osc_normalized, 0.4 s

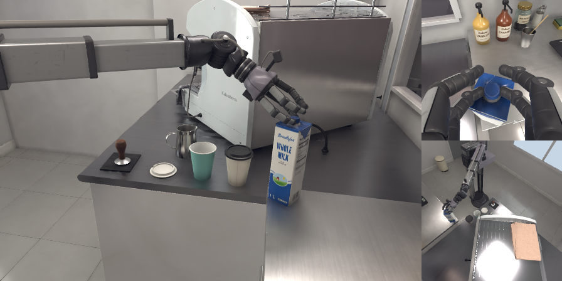R 449 -876 252, -19 -82 -54, -98 22 0, 20, tips 18 -18 146, 18 18 147, -18 18 146, -18 -19 147. Camera -329 -797 519, 89 15 -42, 18 -98 2

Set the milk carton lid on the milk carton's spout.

[-0.006, 0.001, -0.001, 0.001, -0.001, -0.426, 0.68, 0.000, 0.000, 0.000, 0.000, 0.000, 0.000, 0.000, 0.000, 0.000, 0.000, 0.004, -0.006]
